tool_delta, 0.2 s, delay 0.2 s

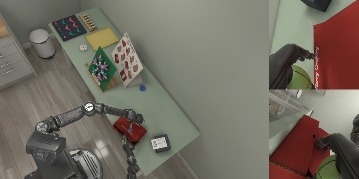R 125 1508 356, 45 17 88, -89 -4 46, 96, tips 15 -12 123, 21 106 124, 5 105 126, -13 107 122, -28 104 102. L 147 1507 506, -27 93 25, -96 -29 5, 96, tips 11 17 121, 20 -95 127, 4 -107 126, -13 -107 122, -28 -103 103. Base. Camera 2444, 9 88 47, 100 -10 0

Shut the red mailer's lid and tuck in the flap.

R499499498501500500500t499500501i499501500m498499500r500499500l500499500 L502500505504506498493t511492503i501488496m500500500r500500500l500498500 B500500500
